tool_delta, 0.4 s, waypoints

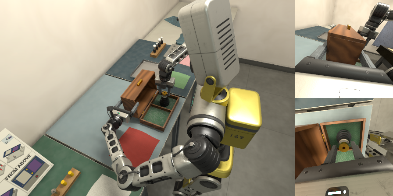R 58 801 785, -1 100 0, 95 1 -32, 45. L -150 755 676, 45 0 89, 89 -8 -45, 91. Base. Camera 910, -5 73 68, 100 6 0

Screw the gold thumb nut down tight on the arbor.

R500500500500500501495 L499502501499500500497 B500500500
